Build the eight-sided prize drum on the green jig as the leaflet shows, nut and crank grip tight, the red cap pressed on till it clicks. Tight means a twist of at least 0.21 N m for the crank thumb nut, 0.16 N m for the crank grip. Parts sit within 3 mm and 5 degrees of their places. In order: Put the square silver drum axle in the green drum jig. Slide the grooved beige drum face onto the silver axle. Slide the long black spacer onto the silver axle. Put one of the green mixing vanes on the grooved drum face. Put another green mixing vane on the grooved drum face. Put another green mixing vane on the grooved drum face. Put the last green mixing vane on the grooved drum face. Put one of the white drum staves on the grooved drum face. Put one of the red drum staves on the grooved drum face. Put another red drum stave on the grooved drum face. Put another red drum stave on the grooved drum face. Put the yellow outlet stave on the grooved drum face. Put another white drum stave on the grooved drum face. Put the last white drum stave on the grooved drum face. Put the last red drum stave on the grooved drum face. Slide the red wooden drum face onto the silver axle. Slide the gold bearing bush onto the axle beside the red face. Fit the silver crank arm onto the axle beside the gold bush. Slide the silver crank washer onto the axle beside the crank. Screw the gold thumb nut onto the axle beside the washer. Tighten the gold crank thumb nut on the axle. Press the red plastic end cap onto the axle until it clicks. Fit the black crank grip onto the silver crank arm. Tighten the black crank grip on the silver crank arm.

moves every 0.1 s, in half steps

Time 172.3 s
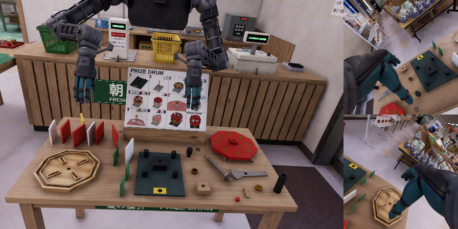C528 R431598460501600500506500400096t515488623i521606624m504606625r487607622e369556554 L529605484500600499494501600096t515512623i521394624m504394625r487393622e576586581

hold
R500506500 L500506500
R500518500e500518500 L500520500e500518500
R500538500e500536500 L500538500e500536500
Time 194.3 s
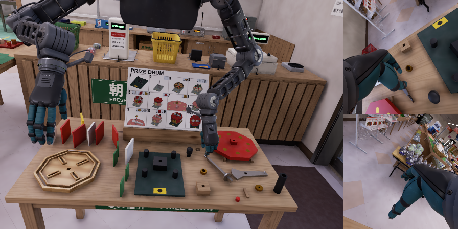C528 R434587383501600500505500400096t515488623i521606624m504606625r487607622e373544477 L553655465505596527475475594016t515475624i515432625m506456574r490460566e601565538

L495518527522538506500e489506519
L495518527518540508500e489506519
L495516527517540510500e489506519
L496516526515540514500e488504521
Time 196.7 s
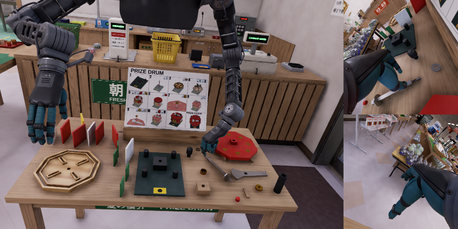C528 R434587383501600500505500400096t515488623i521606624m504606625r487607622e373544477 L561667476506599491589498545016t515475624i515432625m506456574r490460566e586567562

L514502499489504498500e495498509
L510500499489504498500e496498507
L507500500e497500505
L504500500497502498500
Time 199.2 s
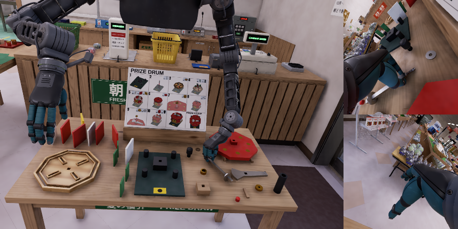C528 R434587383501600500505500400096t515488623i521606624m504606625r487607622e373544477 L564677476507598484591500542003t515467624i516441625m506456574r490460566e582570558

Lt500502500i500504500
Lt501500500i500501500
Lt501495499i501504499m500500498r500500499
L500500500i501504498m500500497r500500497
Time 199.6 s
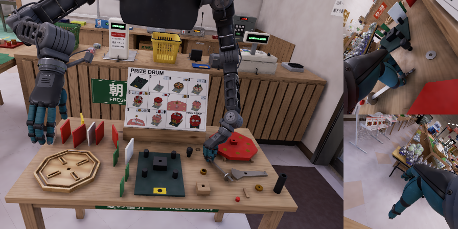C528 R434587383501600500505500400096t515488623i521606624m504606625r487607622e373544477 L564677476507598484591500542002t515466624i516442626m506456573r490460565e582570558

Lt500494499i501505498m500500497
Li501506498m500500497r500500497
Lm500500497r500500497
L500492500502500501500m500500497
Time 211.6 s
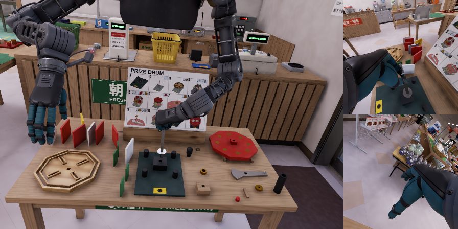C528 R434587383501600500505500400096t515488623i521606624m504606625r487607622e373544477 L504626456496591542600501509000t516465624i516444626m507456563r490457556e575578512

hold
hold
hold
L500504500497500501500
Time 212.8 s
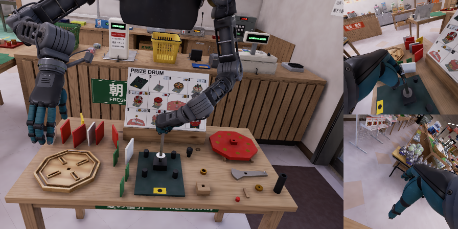C528 R434587383501600500505500400096t515488623i521606624m504606625r487607622e373544477 L505631456493592539600504508000t516465624i516444626m507456563r490457556e575578514

L500506500
hold
hold
hold
L501506498
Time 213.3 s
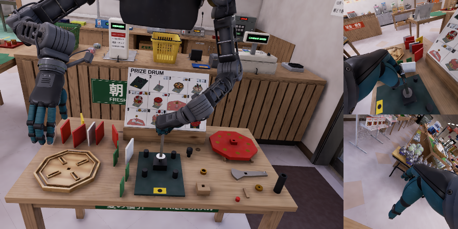C528 R434587383501600500505500400096t515488623i521606624m504606625r487607622e373544477 L505632456493592538600504508000t516465624i516444626m507456563r490457556e575578514

L501512498
L498518499
L498520499
L500520500
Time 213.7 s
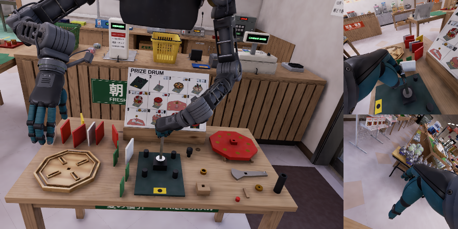C528 R434587383501600500505500400096t515488623i521606624m504606625r487607622e373544477 L505635456493592539600504508000t516465624i516444626m507456563r490457556e574578514

L500516500
L500508500
hold
hold
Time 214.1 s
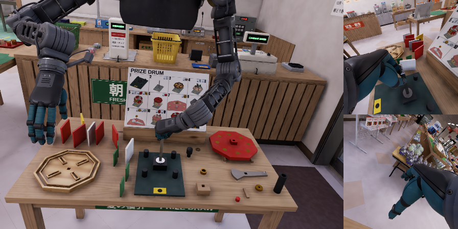C528 R434587383501600500505500400096t515488623i521606624m504606625r487607622e373544477 L504637456493592539600504508000t516465624i516444626m507456563r490457556e573579514

L503500499t502485495i502515495
Lt501495499i501505499
L500500500t500501500i500499500
Lt500503500i500497500
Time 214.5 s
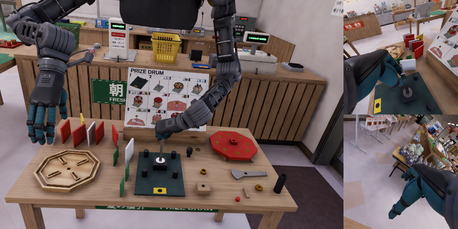C528 R434587383501600500505500400096t515488623i521606624m504606625r487607622e373544477 L505637456493592539600504508003t516467625i516443626m507456563r490457556e573579514

Lt500505499i499495499
Lt500512500i499486499m500499504r500502504
Lt499509500i499489499m500501504r500501505
Lt500504500m500501508r500501505
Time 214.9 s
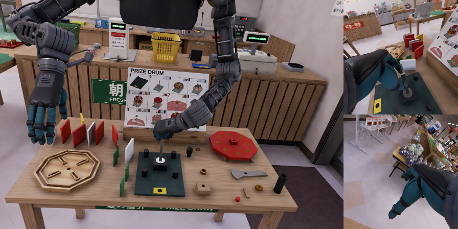C528 R434587383501600500505500400096t515488623i521606624m504606625r487607622e373544477 L505638456493592539600504508019t515477624i515431625m507456567r490458560e573579514

Lt500499500i500499500r500501505
Lm500500503r500501504
L501498498m500500502r500501504
L502490489m500500502
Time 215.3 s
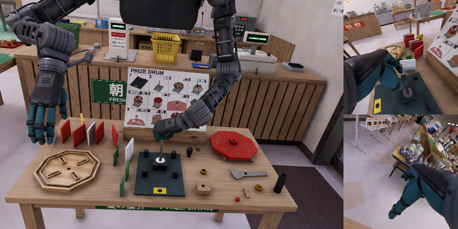C528 R434587383501600500505500400096t515488623i521606624m504606625r487607622e373544477 L505637456493592539600504508017t515476624i515430625m507457572r490459565e573579514

L502478478
L502462464m499500502
L507452460
L524450470497498501500
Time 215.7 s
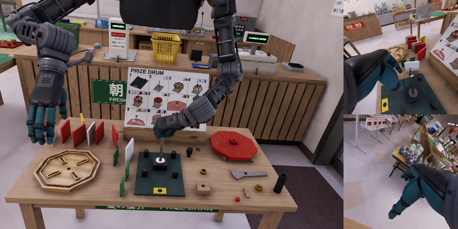C528 R434587383501600500505500400096t515488623i521606624m504606625r487607622e373544477 L506629449493592538600504509017t515476624i515430625m506457574r490459566e573578509

L547458483496492500500
L580470494490482497500
L604482494484472495500
L618490493481468493500e567480576
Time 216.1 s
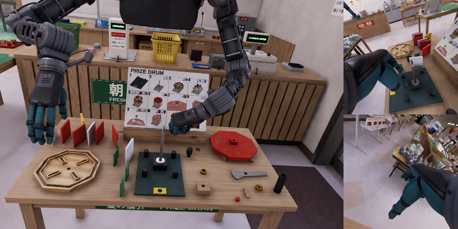C528 R434587383501600500505500400096t515488623i521606624m504606625r487607622e373544477 L523624447491595529597503522017t515476624i515430625m506457574r490459566e584575516

L619496491481466493500
L617500490482464492500
L619504491483464490500
L619508491484464488500
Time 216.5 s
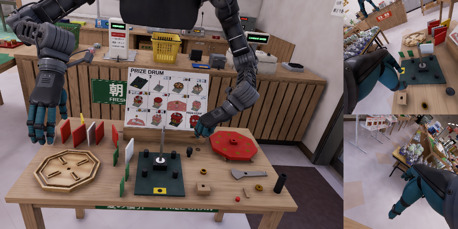C528 R434587383501600500505500400096t515488623i521606624m504606625r487607622e373544477 L546624445491599514589502545017t515476624i515430625m506457574r490459566e595570531

L617510490484466488500
L614516491485466486500e518480557
L612522491485466486500
L595540493488474488500
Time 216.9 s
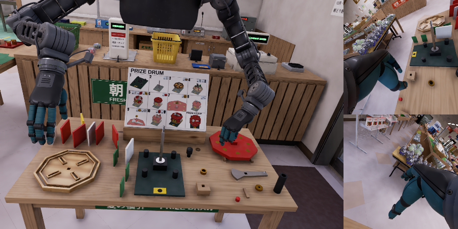C528 R434587383501600500505500400096t515488623i521606624m504606625r487607622e373544477 L570627443497600502576501565017t515476624i515430625m506457574r490459566e599565542

L578552493492482490500
L545552494
L520542498
L504524498
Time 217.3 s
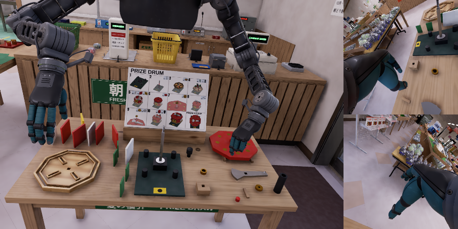C528 R434587383501600500505500400096t515488623i521606624m504606625r487607622e373544477 L578637442500600500572500569017t515476624i515430625m506457574r490459566e598566543

L500508500
hold
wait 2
Rm500499500
Ri498500500m500485500r500492501
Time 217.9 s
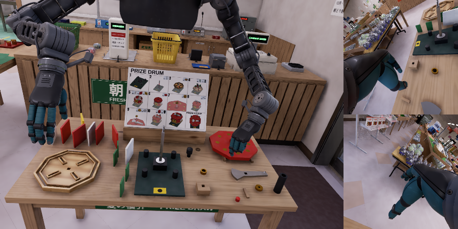C528 R434587383501600500505500400096t515488623i521606624m504606625r487607622e373544477 L578637442500600500572500569017t515476624i515430625m506457574r490459566e598566543

Ri496500500m500453485r500462496
Ri495500500m501445465r502437471
Rm502459453r502447450
Ri498500500m502483465r503473454
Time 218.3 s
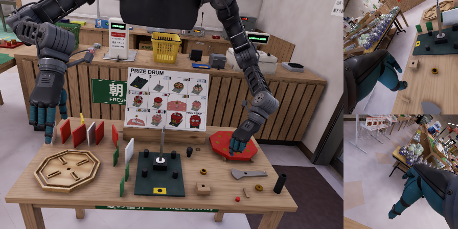C528 R434587383501600500505500400074t515488623i516605624m505548592r489544594e373544477 L578637442500600500572500569017t515476624i515430625m506457574r490459566e598566543

Rr501496473
Rm501499495
Rr500501496
R501494503t500504501i500496501m500500499r500500498
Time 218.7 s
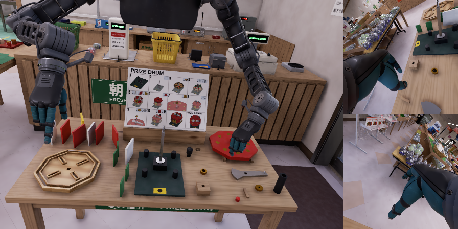C528 R434587383501600500505500400072t515488623i515605624m506544575r490540567e373544477 L578637442500600500572500569017t515476624i515430625m506457574r490459566e598566543

R499484509t500514504i500486504m500500497r500500497
R495478527500502500500t500508502i500493502m500500499r500500499
R492482558500504500500t500498499i500503499r500500501
R488494588500510500500t500493498m500500501r500500501
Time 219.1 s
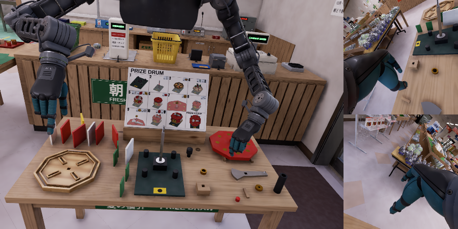C528 R433584388501600499504499400059t515496625i516596627m506544573r490540565e369543480 L578637441500600500572500569017t515476624i515430625m506457574r490459566e598566543

R485508605498518499500
R484520611498524499500
R485530612498526499500
R485536612498526499500
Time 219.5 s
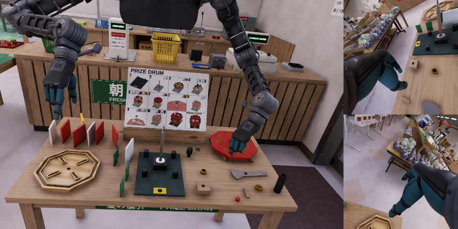C528 R430586407501600498491498400066t515491624i515600626m506544574r490540566e360540494 L578637442500600500572500569017t515476624i515430625m506457574r490459566e598566543

R485540609498526499500e468476555
R485548605498526499500
R485556600498526499500
R488566595498526499500
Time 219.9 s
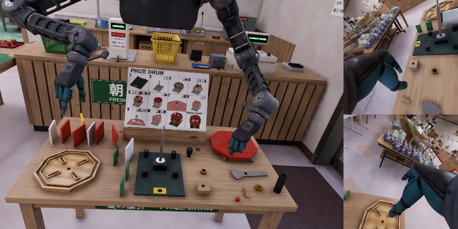C528 R427595429501600496473496404066t515491624i515600626m506544574r490540566e355536505 L578637442500600500572500569017t515476624i515430625m506457574r490459566e598566543

R488574588498526499500
R490586576498526499500
R490594564500526500500
R492602553498526499500
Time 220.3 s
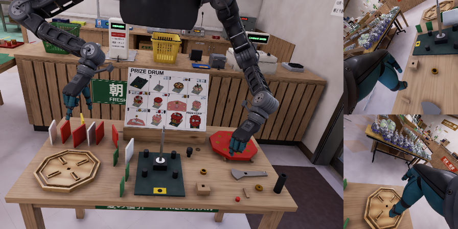C528 R424613447501600494454495411066t515491624i515600626m506544574r490540566e356542513 L578637442500600500572500569017t515476624i515430625m506457574r490459566e598566543

R494608543497526501500e532554524
R497612533497526501500
R498612522497526501500
R498614515498524499500
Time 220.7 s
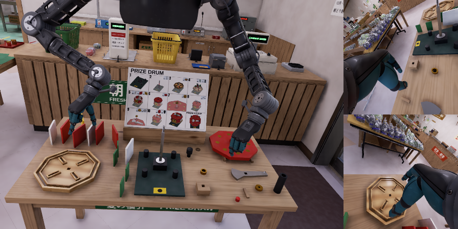C528 R423636454500600492438494422066t515491624i515600626m506544574r490540566e364553518 L578637442500600500572500569017t515476624i515430625m506457574r490459566e598566543

R497616512497522501500
R500612507497518501500e555554502
R501606505
R498586499500504500500
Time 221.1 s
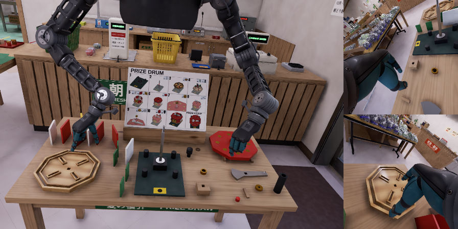C528 R423659456499600491429493430066t515491624i515600626m506544574r490540566e375565519 L578637442501600500572500569017t515476624i515430625m506457574r490459566e598566543

R499562502
R500536500
hold
hold
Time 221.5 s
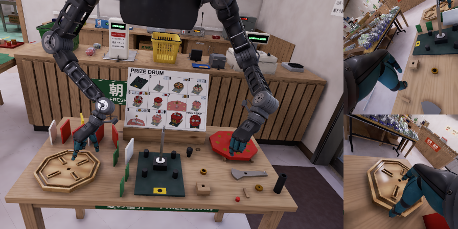C528 R423668456499600491429493430066t515491624i515600626m506544574r490540566e380568519 L578637442501600500572500569017t515476624i515430625m506457574r490459566e598566543

hold
R500500500
R500502500
R500510500
R500520500
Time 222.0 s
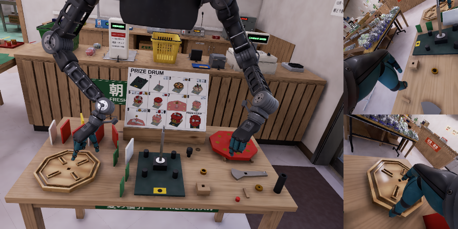C528 R423668456499600491429493430066t515491624i515600626m506544574r490540566e380568519 L578637442500600500572500569017t515476624i515430625m506457574r490459566e598566543

R500530500
R502534501
R499532502
R500526500
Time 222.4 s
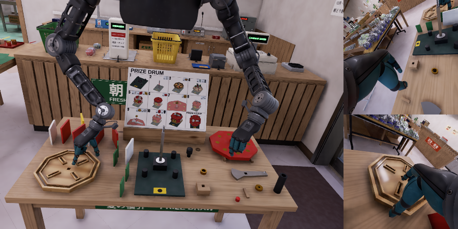C528 R423674456499600491429493430066t515491624i515600626m506544574r490540566e384571519 L578637442500600500572500569017t515476624i515430625m506457574r490459566e598566543

R498514499
hold
hold
Rt500508501i500497500
Ri500497500
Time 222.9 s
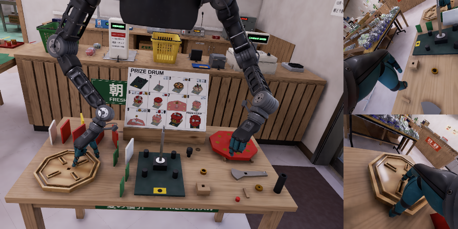C528 R423677456499600491429493430066t515491624i515600626m506544574r490540566e385571519 L578637442500600500572500569017t515476624i515430625m506457574r490459566e598566543

hold
Rt500499500
Rt500501500i500505499
Rt500514501i500494501m500500499r500500499
Rt500527501i500481502m500500497r500500497
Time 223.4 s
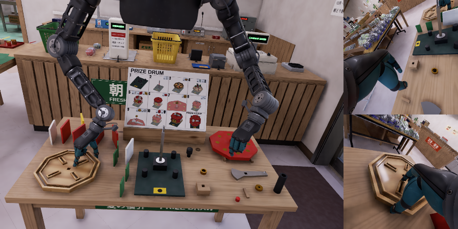C528 R423676456499600491429493430056t515498625i515595627m506544573r490540565e385571519 L578637442500600500572500569017t515476624i515430625m506457574r490459566e598566543

Rt501535499i501470501
Ri501472501m500500497r500500497
R502500501t502536498m500500497r500500497
R502490501m500500497
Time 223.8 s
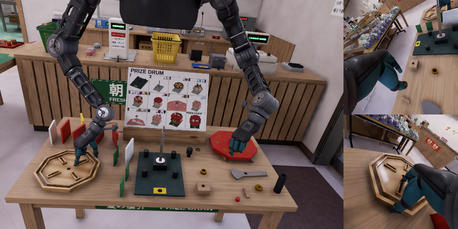C528 R423676456498600491429492430055t515498625i515592627m506544569r490540561e385571519 L578637442500600500572500569017t515476624i515430625m506457574r490459566e598566543

R502474501m500500497r500500497e480488498
R500446500501498498500e463476499
R500424500501492498500m500500497r500501497e451466501
R500408500500478500500t502530494i502478494m500500497e436452502
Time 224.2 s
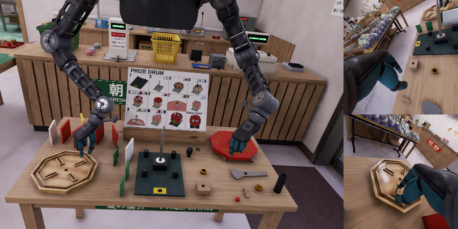C528 R423664456499600491431493428007t517532623i517563628m506544566r490541558e378567519 L578637442500600500572500569017t515476624i515430625m506457574r490459566e598566543

R503398502500462500500t502537486i505467482m500500497r500501498
R511392504502450501500t498495502i500490498m500500509r500499508
R519392504502444501500t498490504i499501502r500499509
R534396506500442500500t499493503i500499501
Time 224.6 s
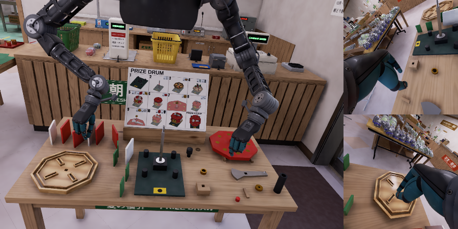C528 R425645457501600491456493411000t516537623i517552625m507543572r490540564e364554518 L578637442500600500572500569017t515476624i515430625m506457574r490459566e598566543

R543402509500440500500t499501501i500498500
R560412512500440500500t500504501i500498500
R574422513501440498500t500504501e478460478
R586434516499442497500t500505500e491480476
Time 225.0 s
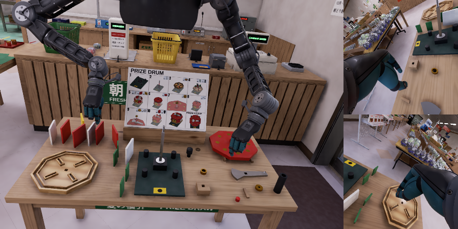C528 R437627459505600493496493400000t515538625i517551626m506544574r490540566e356543515 L578637442500600500572500569017t515476624i515430625m506457574r490459566e598566543

R592446517500442500500t501506498i501494498
R599456521500442500500t502518493i503483493m500499498r500500498
R604462520501440498500t503527487i505472486m500500497r500500497
R604470520501440498500t504530485i506470483m500500497r500500497
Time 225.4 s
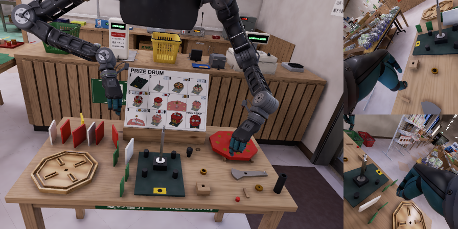C528 R459616464508600495541492409000t514541624i518549625m507544572r490540564e358545510 L578637442500600500572500569017t515476624i515430625m506457574r490459566e598566543

R604476520501442498500m500500497r500500497e534534455
R604480520501446498500t505528486i505472484m500500497r500500497e542538448
R603486519498452499500t506529486i506472484m500500497r500500497e551542444
R596500519500466500500m500500497r500500497
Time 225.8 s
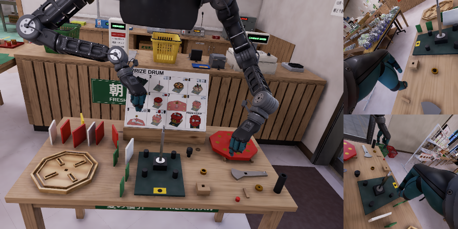C528 R478613468509600497568492427000t512542623i517548625m507544568r490540561e367553500 L578637442500600500572500569017t515476624i515430625m506457574r490459566e598566543

R585510517500482500500t507528487m500500497r500501497
R556520512t507527488i506474486m500500497r500501497
R528522507t507526488i505474486m500500497
R508516502t506524489i504477488m500501498r500501499
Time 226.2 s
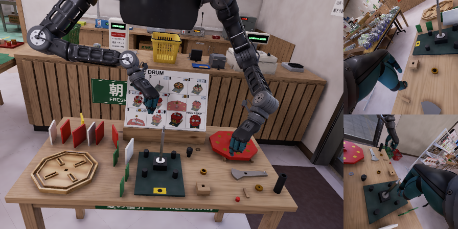C528 R490617471509600498574492433000t512542624i517549625m507544564r490541557e377561497 L578637442500600500572500569017t515476624i515430625m506457574r490459566e598566543

Rt505521491i504480490
Ri504479490m500500501
Rt506527487i505473485m500500501
Rt507529485i506471483m500500499r500501500
Rt507527487i506473485 B495500500
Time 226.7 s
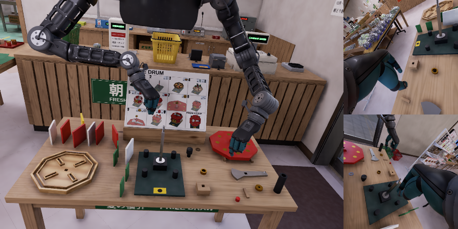C528 R490617471509600498574492433000t511543623i517548625m507545564r490543557e377562497 L578637442500600500572500569017t515476624i515430625m506457574r490459566e598566543

Rt508529486i506472484r500501499 B483500500
Rt508528486 B467500500
B455500500
B453500500
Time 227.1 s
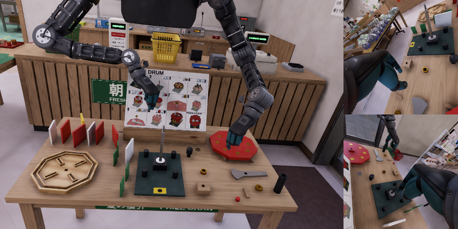C528 R490617484509600498574492433000t510543623i517548625m507545563r490543556e376562508 L577637455500600500572500569017t515476624i515430625m506457574r490459566e598566554

B462500500
B479500500
hold
hold
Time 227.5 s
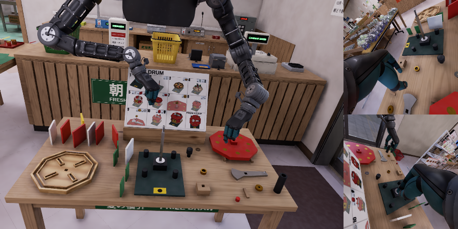C528 R489617492509600498574492433000t510543623i517548625m507545563r490543556e376562519 L577637463500600499572500569017t515476624i515430625m506457574r490459566e597566565

hold
hold
hold
hold
R500502500 L500502500
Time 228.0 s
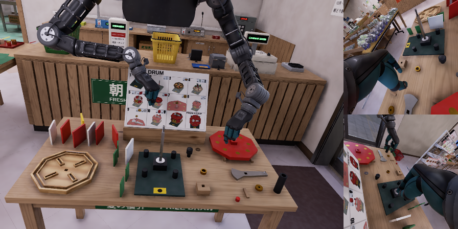C528 R489617492509600498574492433000t510543623i517548625m507545563r490543556e376562518 L577637463500600500572500569017t515476624i515430625m506457574r490459566e597566564

R500510500e500510500 L500510500e500510500
R500524500e500524500 L500524500e500524500
R500540500e500538500 L500540500e500538500
R500552500e501544503 L500550500e498546499
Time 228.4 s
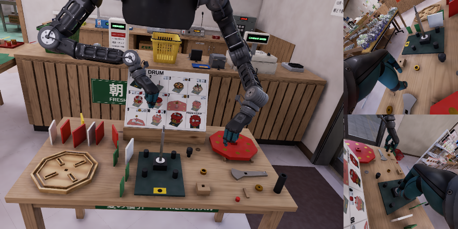C528 R489621492509600498574492433000t510543623i517548625m507545563r490543556e376566518 L577642463500600500572500569017t515476624i515430625m506457574r490459566e597570564

R500554500e501548503 L500554500e497548498
R500548500e499546502 L500548500e498546499
R500542500e500544500 L500544500e500544500
R500544500e500544500 L500544500e500544500
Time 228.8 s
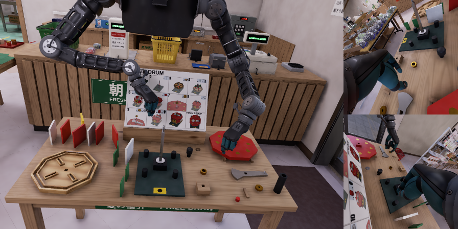C528 R489631492509600498574492433000t510543623i517548625m507545563r490543556e376575519 L577651463500600500573500569017t515476624i515430625m506457574r490459566e596580564

R500544500e500544500 L500544500e500544500
R500542500e500544500 L500542500e500544500
R502542501e500544500 L500542500e500544500
R500544500e500544500 L500544500e500544500
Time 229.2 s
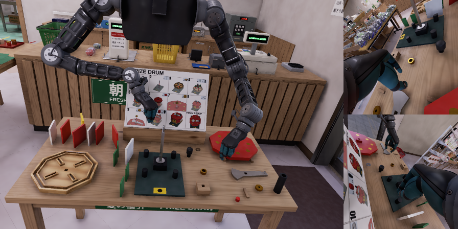C528 R489641492509600498574492433000t510543623i517548625m507545563r490543556e376584519 L577661463500600500572500569017t515476624i515430625m506457574r490459566e596589564

R500538500e498542499 L500538500e502542501
R500526500e498536496 L500526500e505536503
R500510500
hold
